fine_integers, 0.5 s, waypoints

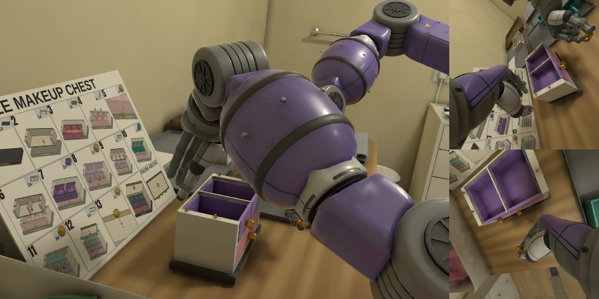R 454 50 97, -34 87 -35, 40 -20 -89, 2, tips 15 35 124, 16 58 125, 7 45 63, -11 43 56. L 626 149 159, 34 9 -94, -23 97 1, 30, tips 15 -24 124, 21 -69 125, 4 -69 125, -13 -70 122. Base. Camera 419 728 426, 24 -92 -32, -95 -28 9
45389,5039,9718,-18196,-6398,402,184,1513,3483,12427,1578,5836,12518,675,4498,6310,-1076,4333,5578,62638,14925,15924,-3197,27717,687,2983,1486,-2407,12395,2115,-6890,12510,360,-6891,12511,-1285,-6989,12198,0,0,0

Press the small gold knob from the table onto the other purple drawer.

47748,2237,9491,-19156,-1563,-1125,0,1628,4712,12031,1778,4576,12101,670,4506,6313,-1079,4340,5581,60654,6452,14608,-576,28580,79,2986,1488,-2457,12371,2141,-6888,12509,361,-6897,12508,-1283,-6994,12195,18,0,0
